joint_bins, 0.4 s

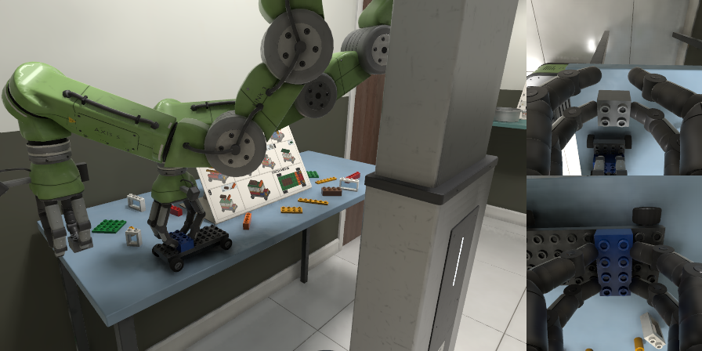R joints -64 21 25 42 34 -107 8, 305 258 53, -1 0 -100, 1 100 0, 25, tips 18 -20 146, 18 21 146, -18 21 145, -18 -20 146. L joints 50 -12 33 91 122 145 -108, 310 470 119, 0 0 -100, 100 -1 0, 22, tips 18 19 146, 18 -19 146, -18 -21 147, -18 20 147. Torso joints 766. Base. Camera -306 587 413, 69 -66 -31, -69 -72 0

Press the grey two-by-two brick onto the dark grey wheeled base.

128 128 128 128 128 127 128 26 128 113 134 128 150 137 128 150 137 128 105 137 128 128 128 128 128 128 128 46 128 128 128 128 128 128 128 128 128 128 128 128 128 128 128 128
